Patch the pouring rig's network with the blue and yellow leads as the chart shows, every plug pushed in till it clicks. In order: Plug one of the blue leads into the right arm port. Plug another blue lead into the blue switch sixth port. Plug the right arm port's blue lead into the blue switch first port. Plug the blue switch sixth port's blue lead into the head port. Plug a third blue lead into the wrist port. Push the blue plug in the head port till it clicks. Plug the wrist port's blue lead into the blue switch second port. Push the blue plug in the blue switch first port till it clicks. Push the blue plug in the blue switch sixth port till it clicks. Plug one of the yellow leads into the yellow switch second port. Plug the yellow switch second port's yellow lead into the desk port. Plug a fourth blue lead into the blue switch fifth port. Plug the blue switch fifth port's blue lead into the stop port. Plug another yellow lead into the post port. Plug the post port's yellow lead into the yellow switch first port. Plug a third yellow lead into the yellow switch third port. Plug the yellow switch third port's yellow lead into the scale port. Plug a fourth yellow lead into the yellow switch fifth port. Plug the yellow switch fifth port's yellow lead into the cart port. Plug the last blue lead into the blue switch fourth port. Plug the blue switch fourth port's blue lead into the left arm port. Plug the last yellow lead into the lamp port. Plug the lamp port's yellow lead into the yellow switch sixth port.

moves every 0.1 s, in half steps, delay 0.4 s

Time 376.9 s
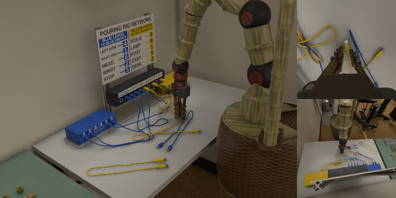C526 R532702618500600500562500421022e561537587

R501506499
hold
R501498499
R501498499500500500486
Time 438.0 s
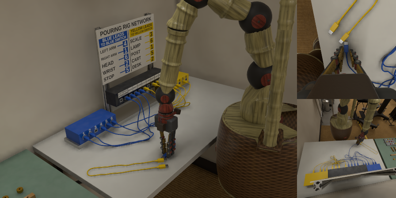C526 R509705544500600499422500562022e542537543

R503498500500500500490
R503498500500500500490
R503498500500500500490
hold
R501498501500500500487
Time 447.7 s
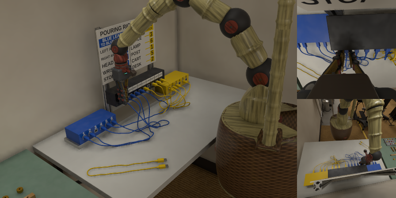C526 R459673615500600500565500576014e536541575

hold
hold
hold
hold
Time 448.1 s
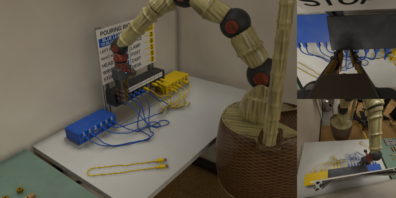C526 R459673615500600500565500576024e535542575

hold
hold
hold
hold
hold
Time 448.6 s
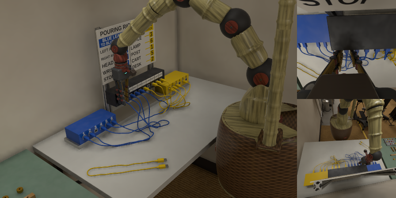C526 R459673615500600500565500576024e535542575

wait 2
R504478499
R507460493500502500505
R520456478500514500500
R536472460500526500503
R542484452500534500500
R539490451500538500500
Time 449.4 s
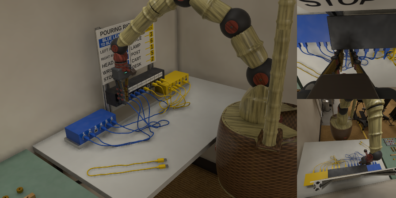C526 R459671615500600500565500576021e536541575

R535496456500540500500
R531498457499540499500
R528500457499538499500
R528500457499538499500
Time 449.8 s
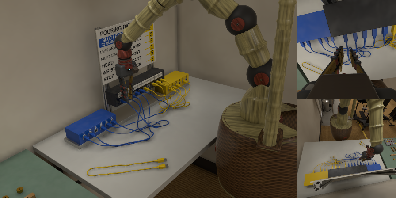C526 R466666607499600501578500563025e542534570

R525504457500540500500
R521506458499540501500
R521510458499540501500
R521512458500538500500
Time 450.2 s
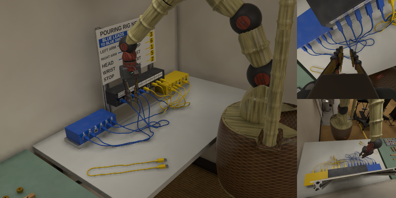C526 R472666598500600501592500539024e546530565

R520514457499538499500
R518518458499538499500
R517518459499540501500
R517520457500540500500
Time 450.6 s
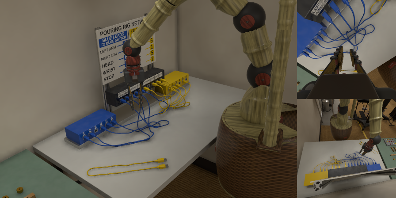C526 R476668589499600501599501511024e548528561

R517520457500540500500
R517522457500538500500
R517524457499538501500
R517522454499538501500
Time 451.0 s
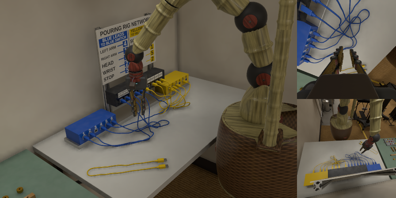C526 R480673580500600501599500483024e548528558

R518522452499540501500
R520522448500540500500
R520522445500538500500
R520522443499538501500
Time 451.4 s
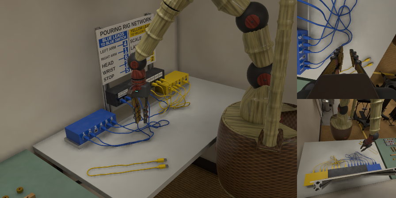C526 R483678571500600501590500457024e548528554

R521524438499538501500
R521526435499540501500
R522528433500540500500
R520528437499540501500
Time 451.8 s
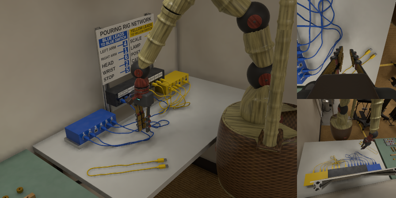C526 R486683560500600501575500434024e547529550

R521532441497538500500
R524532447497538500500
R528536454500540500500
R531538463500538500500
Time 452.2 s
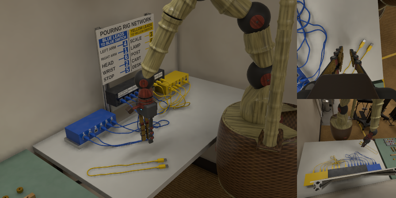C526 R490689547500600501554501416024e545531543

R526532475499530501500
R517522486497522503500
R511512495497512500500
hold
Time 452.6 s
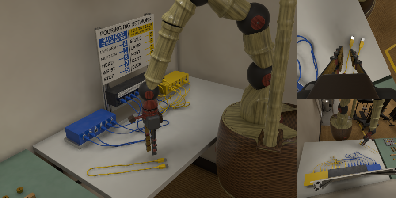C526 R495697536501600501528501404024e542534537

hold
hold
hold
hold
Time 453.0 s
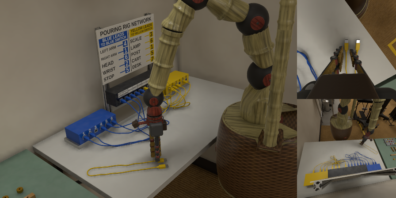C526 R498702533501600500515500401024e540537535

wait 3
R504500502
R507504502
R507508502
R507510502
R504512502
R503512500
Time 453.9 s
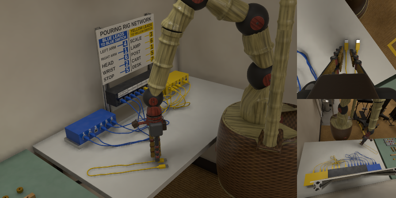C526 R498702533501600500516500401024e539537535

R501508501
R503506500
hold
hold
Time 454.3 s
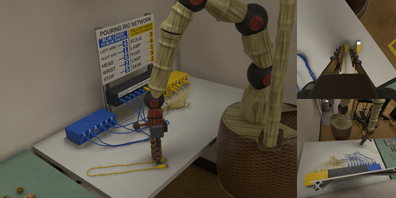C526 R499704533501600500516500401024e538539535

R504500502500500500484
hold
hold
Re458490496
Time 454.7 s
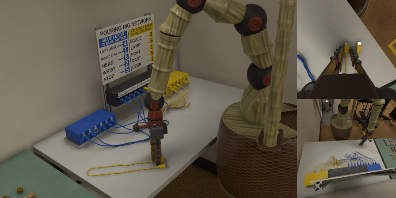C526 R499706533501600500516500401024e537540535

Re458490496
hold
R503498500
hold
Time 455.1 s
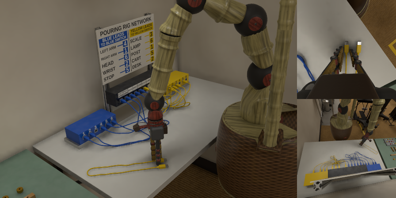C526 R499706533501600500515500401024e537540535

hold
hold
hold
hold
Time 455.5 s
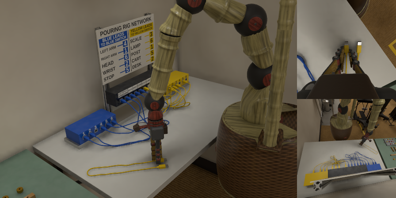C526 R499706533501600500515500401014e537540535

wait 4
R500486506501496501500
R498474513501490501500
R495462524500480500500
R495458535500472500500
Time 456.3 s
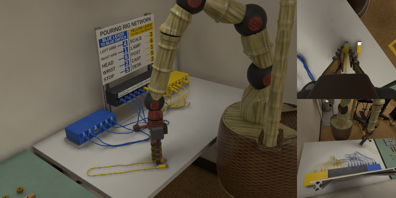C526 R499706533501600500516500401014e537540535

R492464546500468500500
R492474552500466500500
R490482554500464500500
R492484555501464499500
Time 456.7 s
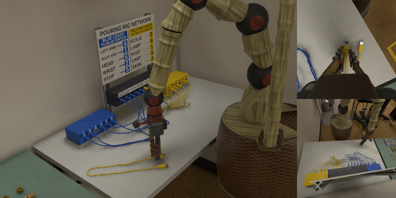C526 R498701536500600500525500403014e539537537

R494484555501466499500
R496482556501466501500
R501480557501468501500
R504480557501470501500
